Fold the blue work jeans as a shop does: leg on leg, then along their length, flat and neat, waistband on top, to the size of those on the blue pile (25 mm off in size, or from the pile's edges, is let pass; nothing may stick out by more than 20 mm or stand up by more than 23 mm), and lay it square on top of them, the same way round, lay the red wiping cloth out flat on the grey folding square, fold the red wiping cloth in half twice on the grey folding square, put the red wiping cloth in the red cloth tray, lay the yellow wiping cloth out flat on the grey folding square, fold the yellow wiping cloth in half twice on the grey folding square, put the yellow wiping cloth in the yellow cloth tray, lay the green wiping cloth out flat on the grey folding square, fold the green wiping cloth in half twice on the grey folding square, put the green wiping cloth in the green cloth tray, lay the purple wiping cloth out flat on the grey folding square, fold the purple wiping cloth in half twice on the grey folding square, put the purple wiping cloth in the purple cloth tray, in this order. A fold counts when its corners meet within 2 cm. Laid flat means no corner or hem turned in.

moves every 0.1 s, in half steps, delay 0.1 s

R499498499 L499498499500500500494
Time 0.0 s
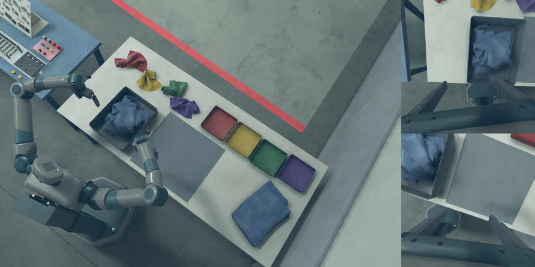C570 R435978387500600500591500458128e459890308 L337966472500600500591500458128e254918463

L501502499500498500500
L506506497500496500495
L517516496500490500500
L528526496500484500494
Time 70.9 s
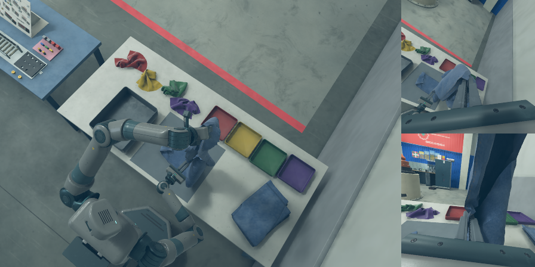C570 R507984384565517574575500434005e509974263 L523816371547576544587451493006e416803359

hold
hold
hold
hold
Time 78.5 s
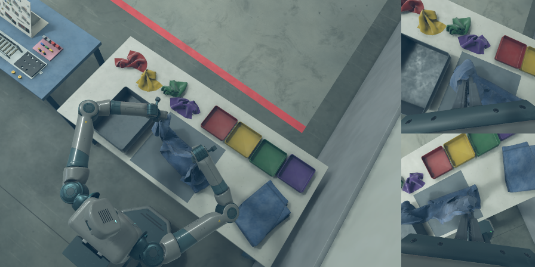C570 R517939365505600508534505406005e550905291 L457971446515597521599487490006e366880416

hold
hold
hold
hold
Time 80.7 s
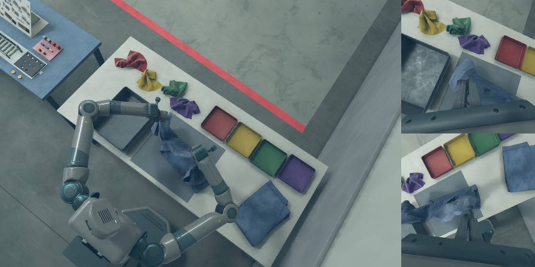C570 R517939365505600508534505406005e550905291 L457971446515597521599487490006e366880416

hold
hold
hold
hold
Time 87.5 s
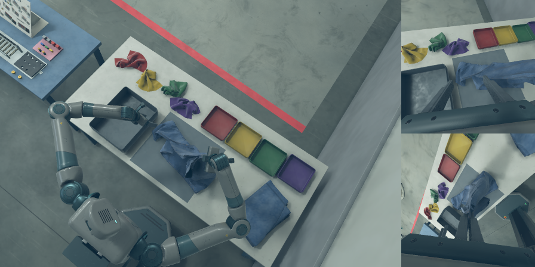C570 R520909365475591533483530406005e561890273 L440958436540589520571484432090e332876411

R503420494501518531500 L483462438518544481500e426504471
R502420491501520531500e504480490 L483464436519544479500
R501420493500520530500 L484466434519544479500
R501420493500518530500 L484468434519546479500
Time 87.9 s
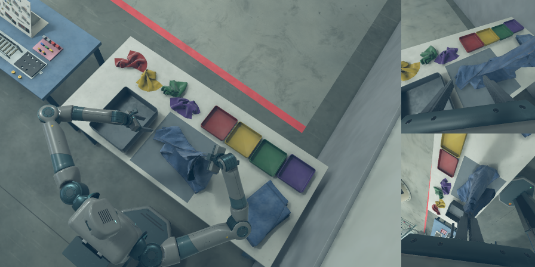C570 R521897365464586536469526408005e562887271 L437953427554582518551485415090e319877407

R501422496501516528500 L484470434519544479500
R501426499501516528500 L483472436518542481500
R501428499501516525500 L486476438518540481500
R501434499500516524500 L486478441516538482500
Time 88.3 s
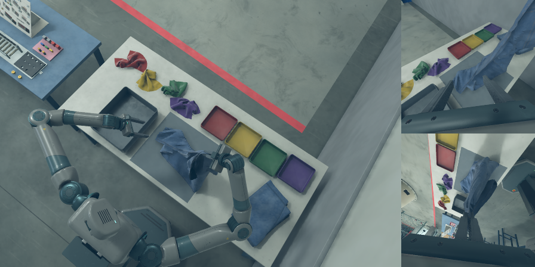C570 R521885364455580540458520412005e562884270 L434948417566574512528490405090e308878401

R503438497501514520500 L488480445515536484500
R503442497501512520500 L489480450513532485500
R501450496502510515500 L489482455511526488500
R501456496501508514500 L491486462509522490500
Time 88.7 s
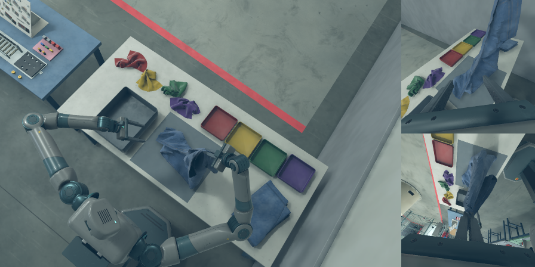C570 R522877365449574544449515415005e562881270 L432945410573568504509496401090e301880396

R501466496502506510500 L492490471507516493500
R501476496500504508500 L495492479505512494500
L498494485
hold
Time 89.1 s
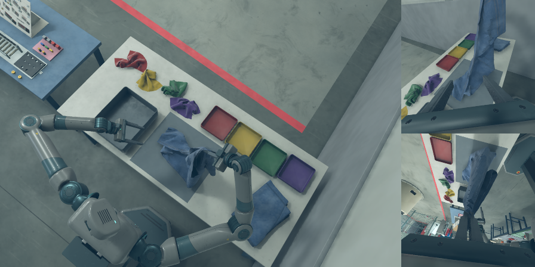C570 R522872365447571545446512417005e562880270 L431944406576565500500500400090e298881394

hold
hold
R498494496
hold
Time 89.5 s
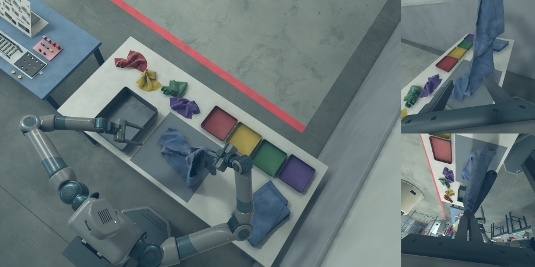C570 R522872365446571545445512417005e562880270 L431944405577564500499500400090e297881393

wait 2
R500496494 L501498496
R501496493 L504498496
hold
L504496496
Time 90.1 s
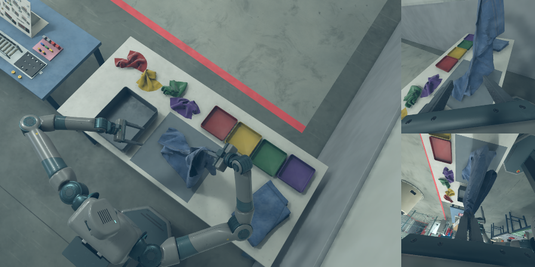C570 R522872365446571545445512417005e562880270 L431944405577564500499500400090e297881394

hold
R500494494
hold
hold
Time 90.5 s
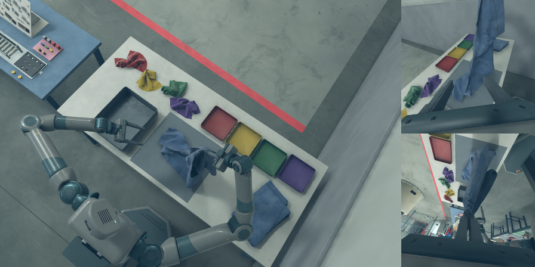C570 R522872365446571545445512417005e562880270 L432944405577564500499500400090e298881394

hold
hold
hold
hold
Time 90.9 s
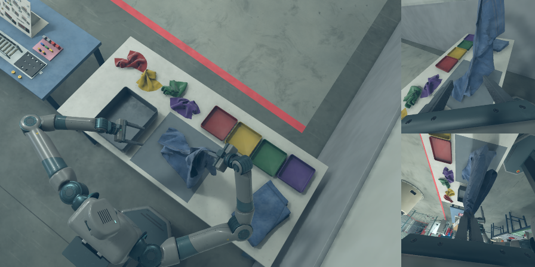C570 R522871364446571545445512417005e562880270 L432944405577564500499500400090e298881394

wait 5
R498488496501500501500 L498492496
R497478494 L498484496500502500500
R494458495502502504500 L498468496500502497500
R491440495503502506500 L498454496500504497500
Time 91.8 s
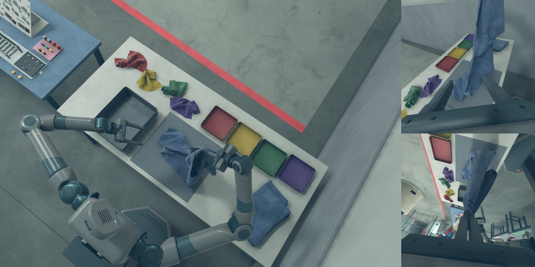C570 R522871364446571546445512417005e562880270 L432943405577564499499500400090e298881394

R490420493503504508500 L500440494500504494500
R488404492503504511500 L500426494500506494500
R487390494505504513500 L500414494500506492500
R486378495506504514500 L503402494500508492500
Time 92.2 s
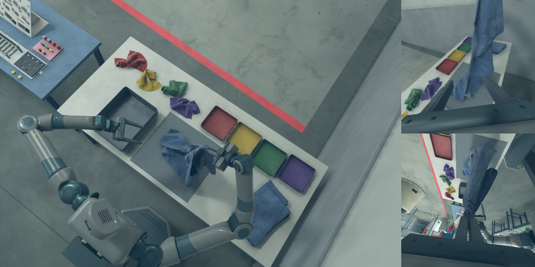C570 R520861364444568547444511418005e561874272 L432935405578563498497500400090e296879392

R481370497505504515500 L503394494500508492500
R481364497506506517500 L504388496500508492500
R480360495506506517500 L501386496500508492500
R480360492506506517500 L500384494498508490500
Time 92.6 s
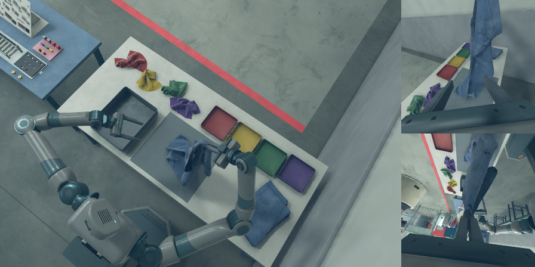C570 R518842364441563550441508420005e559865276 L432920405580559494493500400090e294877391

R480362492506506517500 L498388493499508489500
R481368494505506515500 L498392493499508489500e506478500
R483372492506506514500e467424516 L498396493500508492500
R480376492508506512500 L502394491500510492500
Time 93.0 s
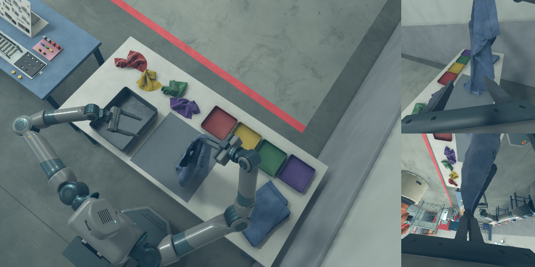C570 R515821364437556553438505422005e555853279 L432903404583555491489500401090e294875390

R481372491510508512500 L504390490500510492500
R478370491512508514500 L506384487498512490500
R476364491512510514500 L506378487498512490500
R470362491513510515500 L506372487498512490500
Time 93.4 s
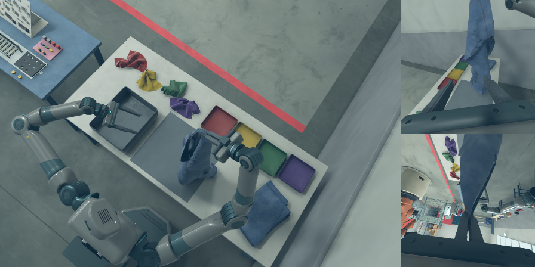C570 R512802364436550558435504424005e549841281 L432886404585551486484500401090e295871391

R469360493513510515500 L505370488498512490500
R470362491513510515500 L505372488498512490500
R473368491512508514500 L506376487498512490500e535462518
R477376490512508514500 L508384488498512490500
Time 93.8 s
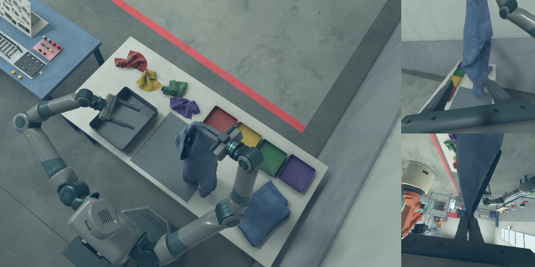C570 R508781364435542564431504427005e542828282 L433867403586547480478499402090e299866394

R481392491510508512500 L507396490498510490500
R484408494510508509500 L505410488500510492500
R488430495507506507500 L504430490
R491448495506504505500 L502450491498504496500
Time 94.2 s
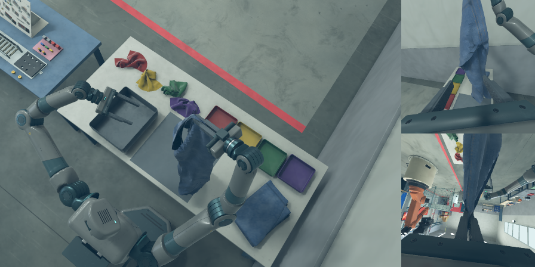C570 R505764363435535568428503430005e533817282 L434850402587543475472500404090e304861396

L501470493
R497482494
hold
R501494493
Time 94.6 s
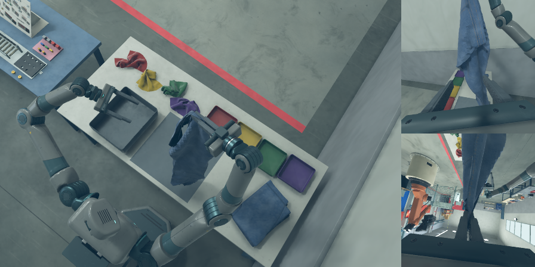C570 R504758363436532570427503431005e529812282 L434844401587541473470499404090e306859397

hold
hold
hold
hold
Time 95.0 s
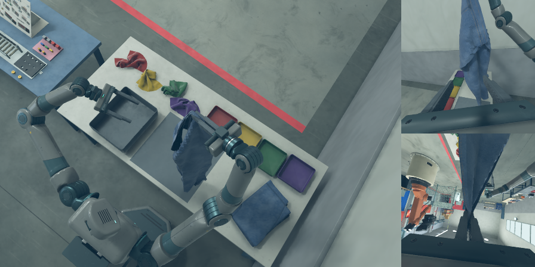C570 R504758363436532570427503432005e528812282 L435844401587541473470499404090e306859397

R501496490
hold
hold
hold
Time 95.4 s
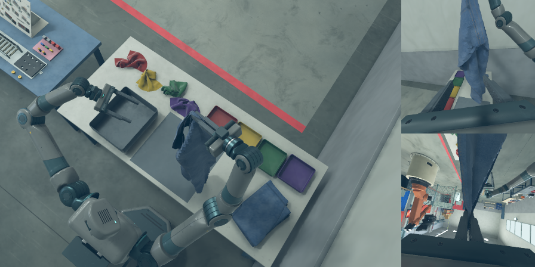C570 R504758363436532570427503432005e529812282 L435844401587541473470499404090e306859397

L500498494
hold
hold
hold
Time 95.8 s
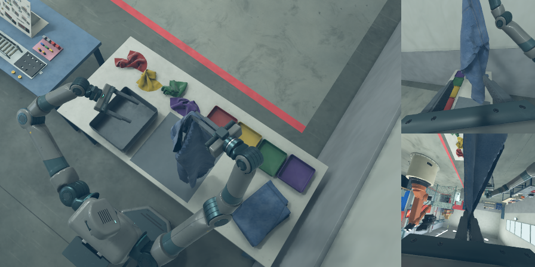C570 R504758363436532570427503432005e529812282 L435844401587541473470499404090e306859397

hold
hold
hold
hold
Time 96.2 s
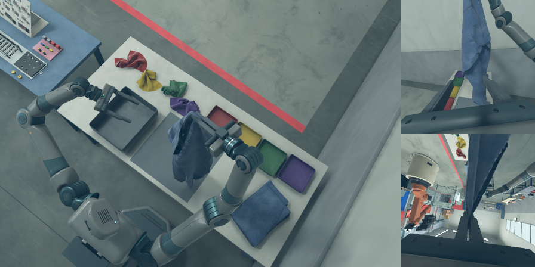C570 R504758363436532570427503432005e529812282 L435844401587541473470499404090e306859397

hold
hold
hold
hold
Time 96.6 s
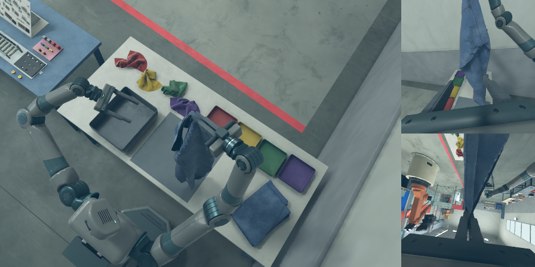C570 R504758363436532570427503432005e529812282 L435844401587541473470499404090e306859397

hold
hold
hold
hold
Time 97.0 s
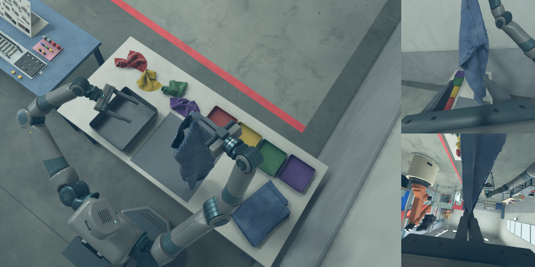C570 R504758363436532570427503432005e529812282 L435844401587541473470499404090e306859397

hold
hold
hold
hold
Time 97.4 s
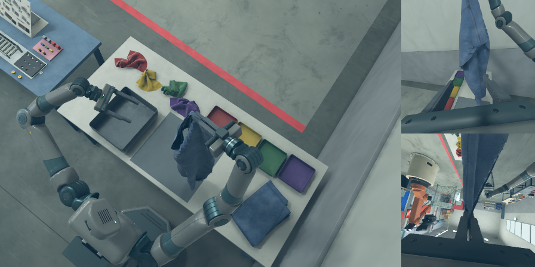C570 R504758363436532570427503432005e529812282 L435844401587541473470499404090e306859397

hold
hold
hold
hold
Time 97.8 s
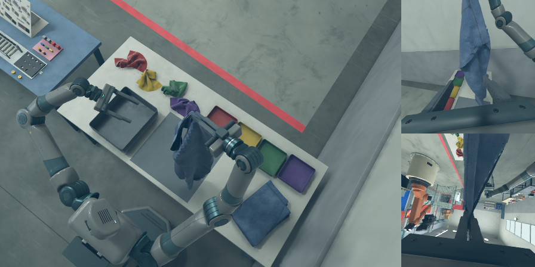C570 R504758363436532570427503432005e529812282 L435844401587541473470499404090e306859397

hold
hold
hold
hold
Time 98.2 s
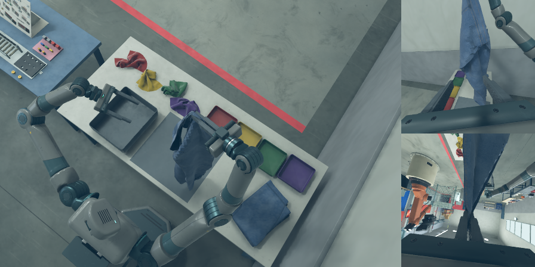C570 R504758363436532570427503432005e529812282 L435844401587541473470499404090e306859397

hold
hold
hold
hold
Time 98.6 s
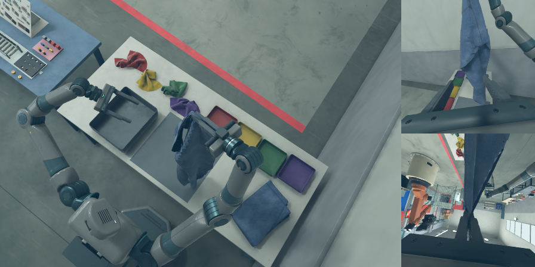C570 R504758363436532570427503432005e529812282 L435844401587541473470499404090e306859397

hold
hold
hold
hold
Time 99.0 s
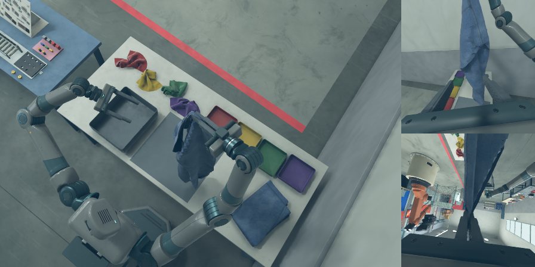C570 R504758363436532570427503432005e529812282 L435844401587541473470499404090e306859397

hold
hold
hold
hold
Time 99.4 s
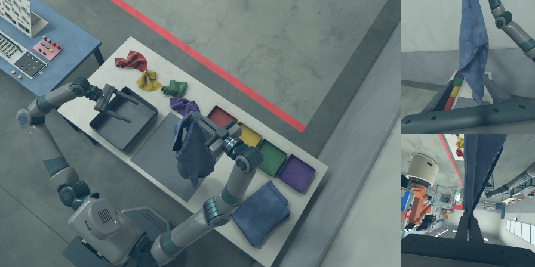C570 R504758363436532570427503432005e529812282 L435844401587541473470499404090e306859397

hold
hold
hold
hold
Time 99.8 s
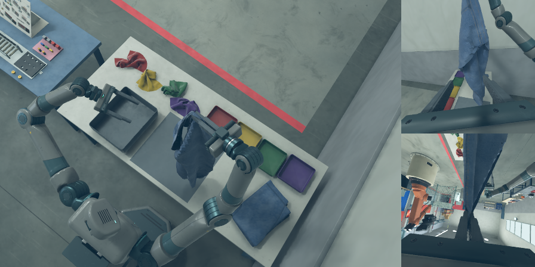C570 R504758363436532570427503432005e529812282 L435844401587541473470499404090e306859397

hold
hold
hold
hold
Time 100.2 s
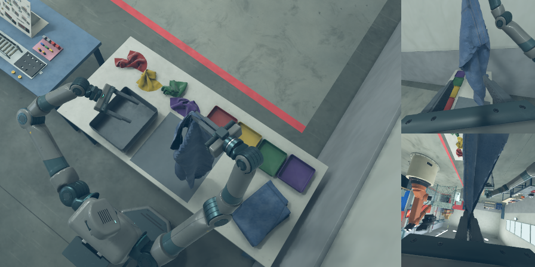C570 R504758363436532570427503432005e529812282 L435844401587541473470499404090e306859397

hold
hold
hold
hold
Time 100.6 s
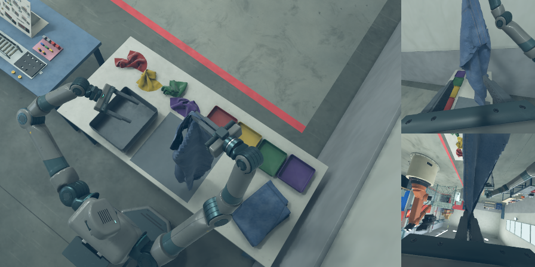C570 R504758363436532570427503432005e529812282 L435844401587541473470499404090e306859397

hold
hold
hold
hold
